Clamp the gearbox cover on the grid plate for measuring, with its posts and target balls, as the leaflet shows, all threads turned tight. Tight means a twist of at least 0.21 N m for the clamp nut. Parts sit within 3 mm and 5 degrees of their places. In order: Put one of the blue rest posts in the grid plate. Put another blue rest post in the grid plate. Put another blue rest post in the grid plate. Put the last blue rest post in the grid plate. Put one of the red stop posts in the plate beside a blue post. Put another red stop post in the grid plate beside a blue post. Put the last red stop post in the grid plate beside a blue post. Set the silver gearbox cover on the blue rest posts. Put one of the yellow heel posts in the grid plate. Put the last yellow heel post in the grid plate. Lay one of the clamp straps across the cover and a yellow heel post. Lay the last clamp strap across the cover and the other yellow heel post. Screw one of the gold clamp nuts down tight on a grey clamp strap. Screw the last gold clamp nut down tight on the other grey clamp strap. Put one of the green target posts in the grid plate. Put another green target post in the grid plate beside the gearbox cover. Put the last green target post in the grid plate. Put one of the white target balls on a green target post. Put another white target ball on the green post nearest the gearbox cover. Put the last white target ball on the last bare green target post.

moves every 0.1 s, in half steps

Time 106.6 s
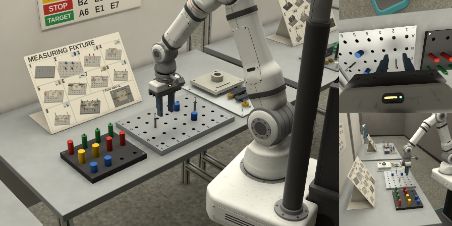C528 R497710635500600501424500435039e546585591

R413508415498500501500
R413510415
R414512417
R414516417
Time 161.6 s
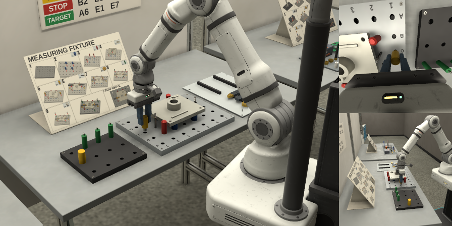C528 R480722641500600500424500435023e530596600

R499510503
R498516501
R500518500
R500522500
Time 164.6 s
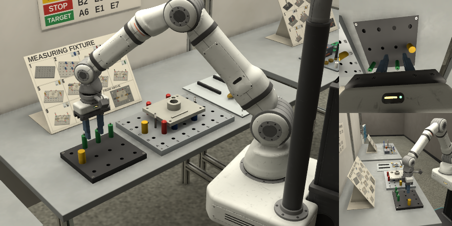C528 R439713603500600500424500435039e512602581

R448524450
R463524464
R482516483
R494506494
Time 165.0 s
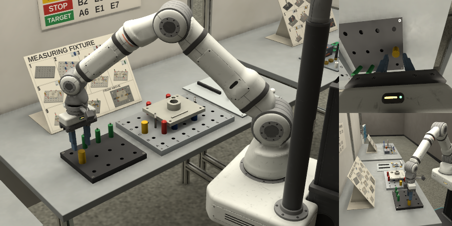C528 R430718595500600500424500435039e505607577

hold
hold
R500518500
R500538500
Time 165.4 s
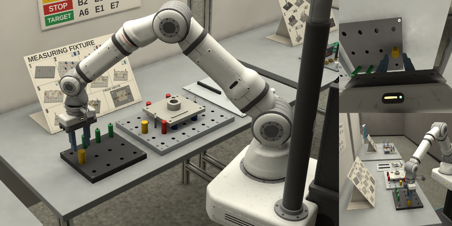C528 R430719595500600500424500435039e505608578

R500552500
R500548500
R500530500
hold
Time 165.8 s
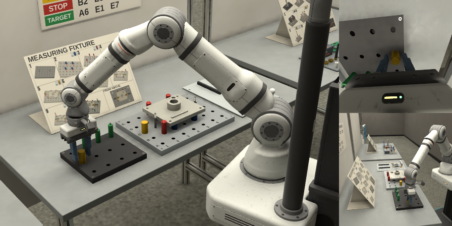C528 R430728595500600500424500435039e501612578

R500500500
R500498500500500500461
hold
R500500500
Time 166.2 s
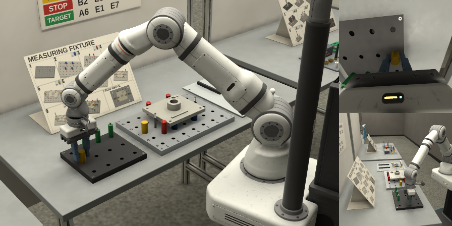C528 R430728595500600500424500435025e501612578

hold
hold
hold
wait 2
R500474500
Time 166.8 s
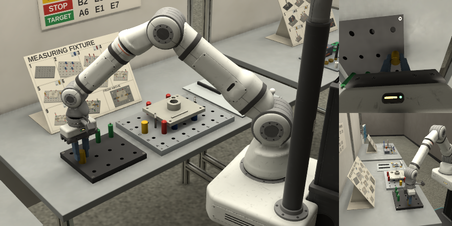C528 R430728595500600500424500435023e501612578

R503448501
R514428512
R532428527
R554436548
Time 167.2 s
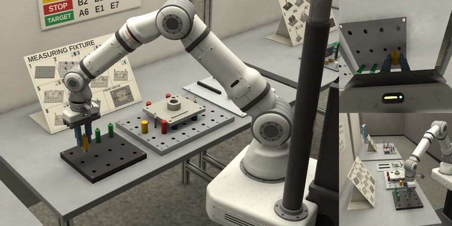C528 R434715598500600500424500435023e508605579

R571448561
R580460571
R582466572
R583472574
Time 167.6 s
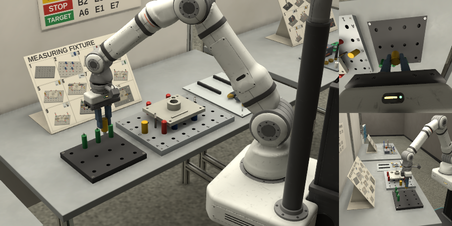C528 R450706613499600500424499435023e520596583

R583476574
R584482576
R586484575
R586486575
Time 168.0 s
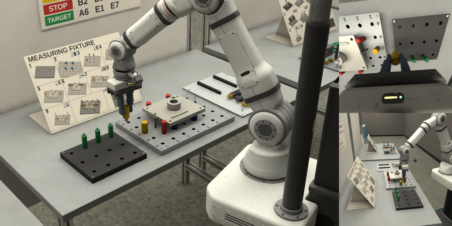C528 R468703628500600500424499435023e531591588

R586488575
R586492575
R586492575
R586494575
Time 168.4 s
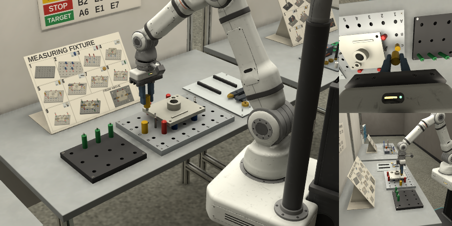C528 R485701643500600500424500435023e540588593

R584494576
R584498578
R586500577
R586502575
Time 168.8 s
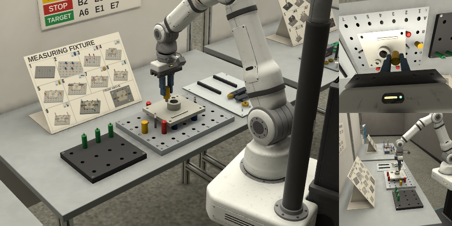C528 R503701659500600500424500435023e547587598

R586504575
R584506576
R584510576
R584514576
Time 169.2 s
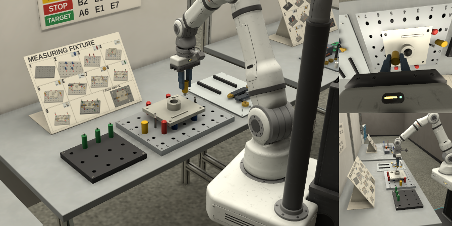C528 R520703674500600500424500435023e553589606

R583518574
R577524567
R565528559
R546534544
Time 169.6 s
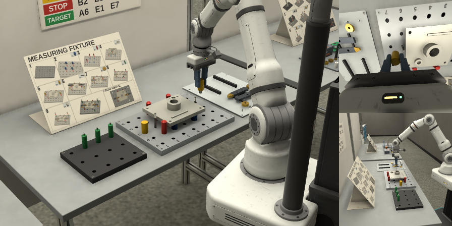C528 R534707686500600500424500435023e558593616

R530538528
R514542512
R503544503
R499548498
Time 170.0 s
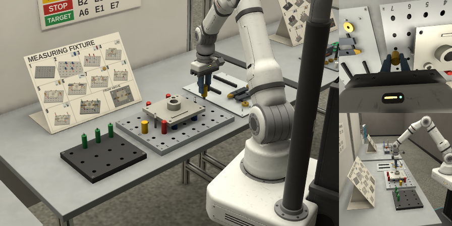C528 R538715690501600500424500435023e558598622

R499546498
R500528500501500502500
R500510500
hold
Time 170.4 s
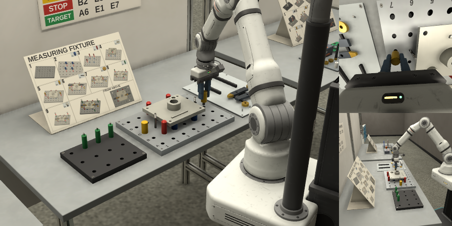C528 R537722690500600500424500435023e557600625

hold
R500504500
R500510500
R500516500
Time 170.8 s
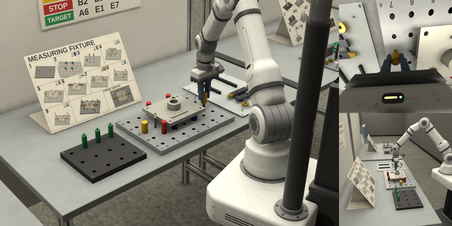C528 R537723690500600500424500435023e557601625

R500520500
R500522500
R500524500
R500518500
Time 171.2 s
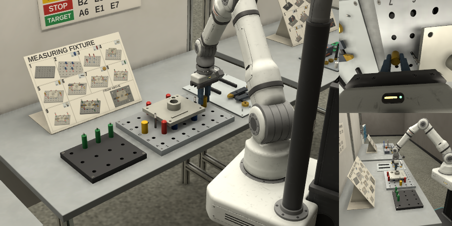C528 R537728690500600500424500435023e556603627

hold
hold
R500504500500500500513
hold
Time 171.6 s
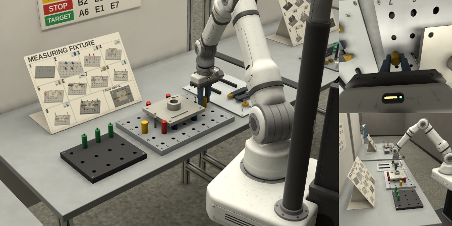C528 R537728690500600500424500435030e556603628

hold
hold
hold
hold
R500462500
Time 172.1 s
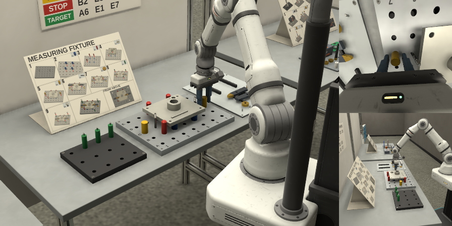C528 R537728690500600500424500435036e556603628

R503426501500496500497
R520412510500474500500
R542430520498446501500
R569458538498426501500
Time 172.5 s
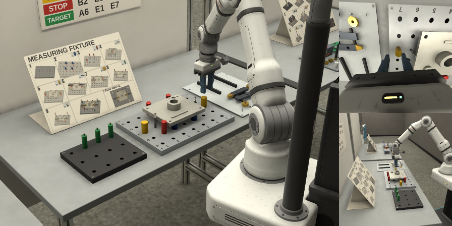C528 R540715691500600501432500426033e560597622

R590482549500418500500
R602504553500414500500
R603520552500414500500
R602532553502414499500
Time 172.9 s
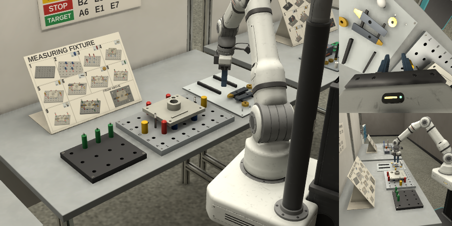C528 R561713702500600499491499400033e569600627

R597538550502414499500
R586542545502420499500
R574546539502428499500
R552546529502442499500
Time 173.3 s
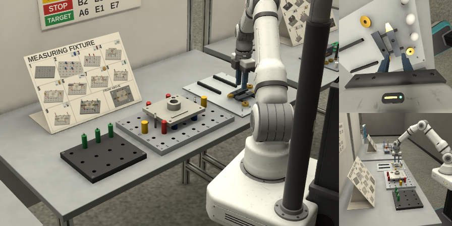C528 R579721712500600500546500411033e577608636

R533542517500456500500
R515526508500476500500
R505510503
R500500500502498499500
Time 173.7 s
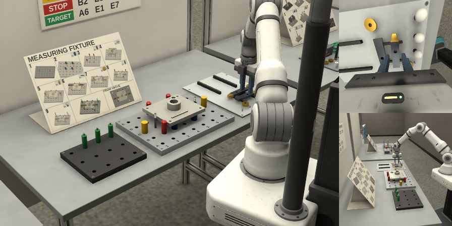C528 R583727714500600500563500422033e580613640

hold
hold
R500512500500504500500
R500524500
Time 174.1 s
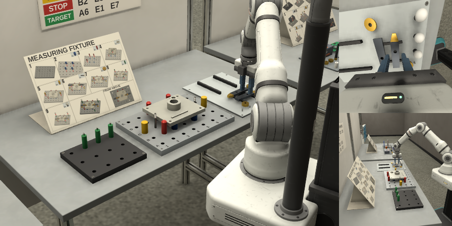C528 R583727714500600500563500423033e580613640

R500532500500504500500
R500530500
R499518498
hold
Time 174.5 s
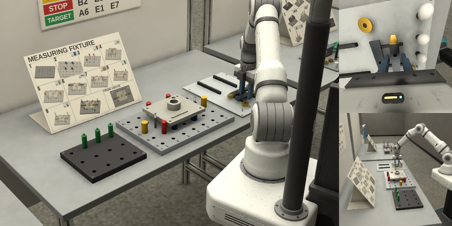C528 R583734714500600500561500421033e580616642

R500500500
R500500500500500500467
hold
hold
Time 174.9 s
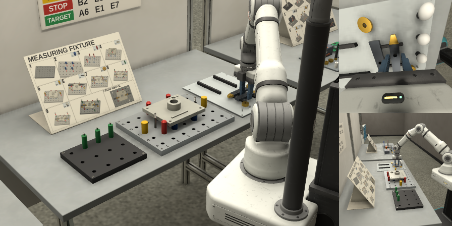C528 R583734714500600500561500421026e580616642

hold
hold
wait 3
R500484500
R497466499
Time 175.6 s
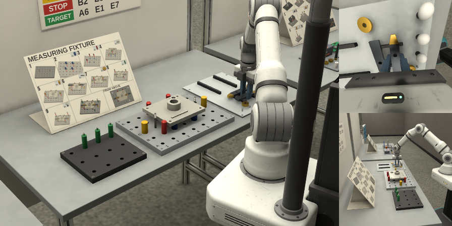C528 R583733714500600500561500421024e580615642

R484442489
R465428476500498500500
R440430459
R421440446
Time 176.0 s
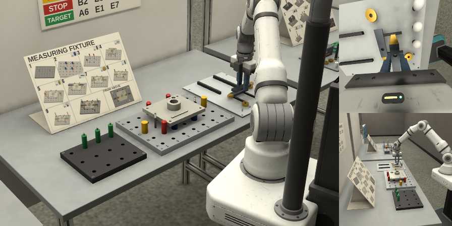C528 R576721709500600500562500422024e576607634

R410454437
R404464432
R404472431498498501500
R404478431
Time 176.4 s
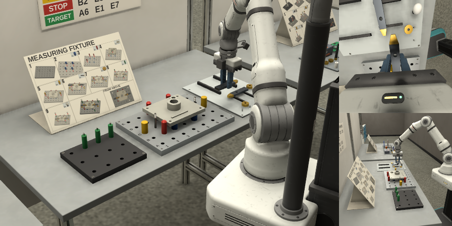C528 R557713696500600500562500422024e567597623

R402482431
R402484431500498500500
R402486431
R402488431
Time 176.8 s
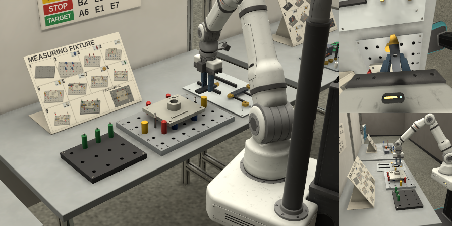C528 R537710682501600500563500423024e559592614

R402492431
R402494431
R402498431498498501500
R400500432
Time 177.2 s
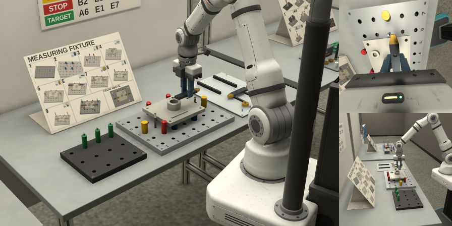C528 R517709668501600500564500423024e551590606

R400504432
R402506433501498502500
R410510437
R421516444
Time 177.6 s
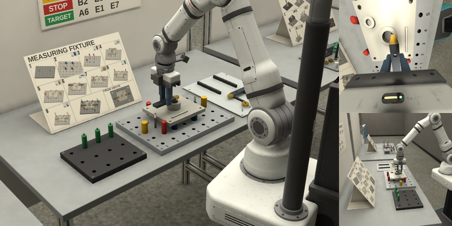C528 R497710654500600501565500424024e543590601

R440522459
R457524472
R479516486
hold
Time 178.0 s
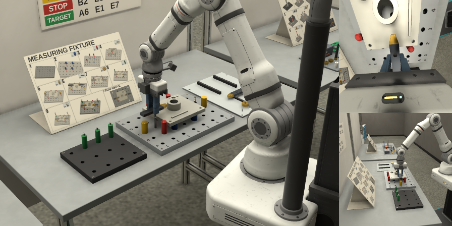C528 R488715648500600500565500424024e537592600

hold
R500498500
hold
R500504500
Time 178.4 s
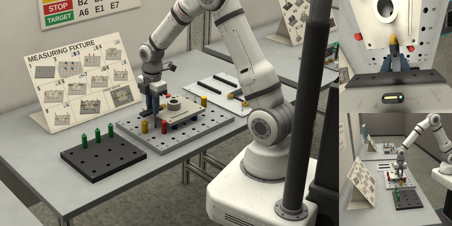C528 R488715648500600500565500424024e537592600

R502510499500498500500
R502514499
R500514500
hold
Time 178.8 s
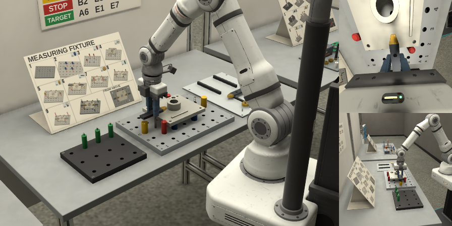C528 R488717647500600500565500424024e535593601

hold
hold
R502506499
R500516500
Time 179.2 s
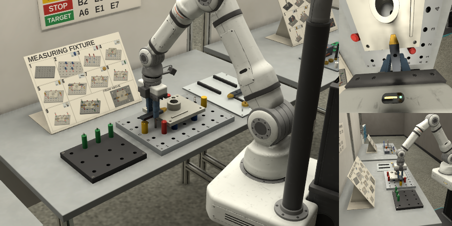C528 R488719647500600500565500424024e535594602

R500520500
R500516500
R502508499
hold
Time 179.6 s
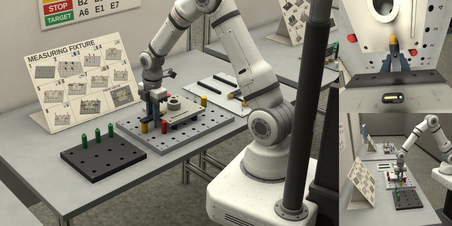C528 R488721648500600500565500424024e534595603

hold
R500504500499500498510
hold
hold
hold
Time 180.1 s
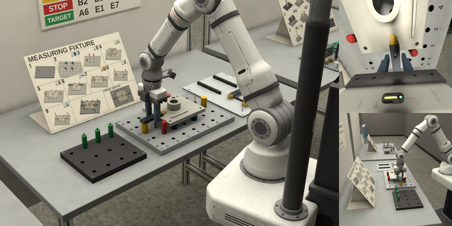C528 R488722648500600500565500424034e533596603

hold
hold
hold
R500474500
R503450501500500500504
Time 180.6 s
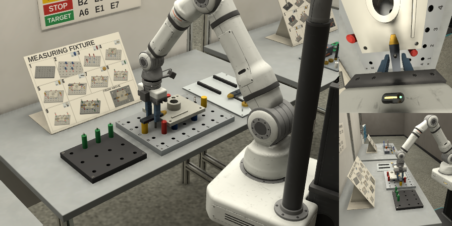C528 R488721648501600500565499424034e534595603

R517434513
R537438530
R562452553
R579470569
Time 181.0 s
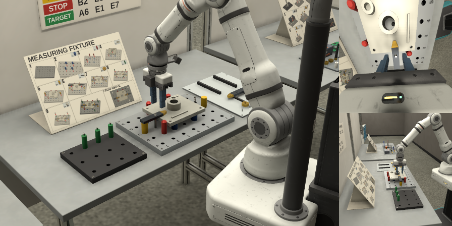C528 R495708653500600500565500424038e542590600

R590488576
R591498578500500500500
R591506578
R591510578
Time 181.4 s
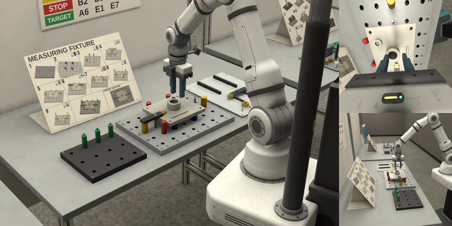C528 R513707669500600500565500424038e550590607

R591514578
R590518576
R590520576
R590522576500502500500
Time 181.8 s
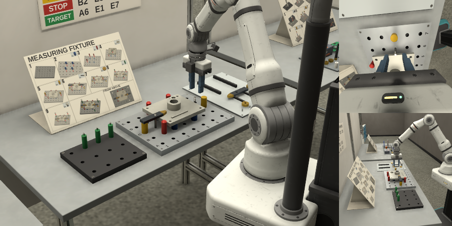C528 R532711685500600500565500424038e556594616

R590524576
R590524576
R588526576502500499500
R588528576
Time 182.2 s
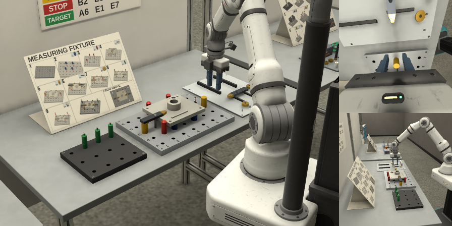C528 R550716700500600499565500424038e564601628

R588532574
R587532573
R579532569
R571532561
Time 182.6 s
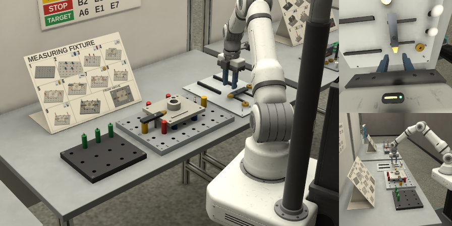C528 R567722715500600499565500424038e572611639

R555530547
R540526533
R520516517
hold
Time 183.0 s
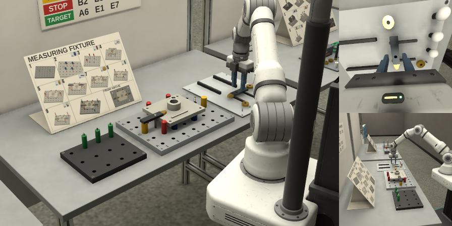C528 R576727723500600499565500424038e576619644

hold
R500498500
R500502500
R500512500
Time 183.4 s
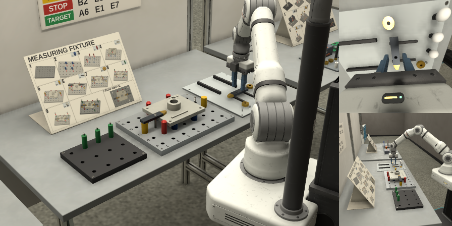C528 R576728723500600500565500424038e576619644

R499524498
R500530500500498500500
R500528500
R500518500
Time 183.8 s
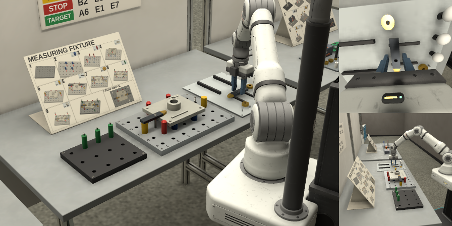C528 R576733723500600500565500424038e576621646

hold
hold
R500498500500500500462
R500500500
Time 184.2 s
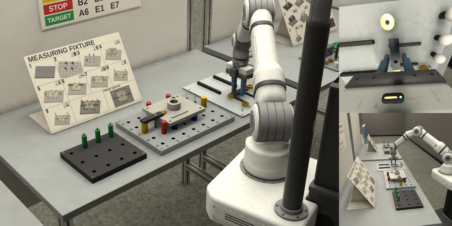C528 R576734723500600500565500424032e576622646

hold
hold
hold
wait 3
R500484500
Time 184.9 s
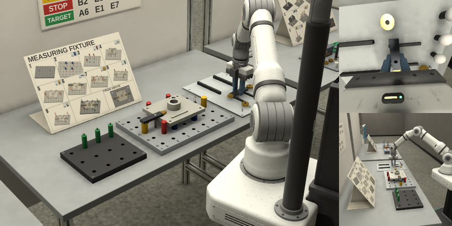C528 R576734723500600500565500424024e576622647

R497466499
R485448486
R467442471
R445444455
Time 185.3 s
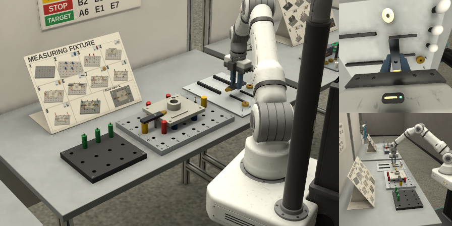C528 R572724719500600500565500424024e574616642

R431452443
R424462434
R423468433
R421474433
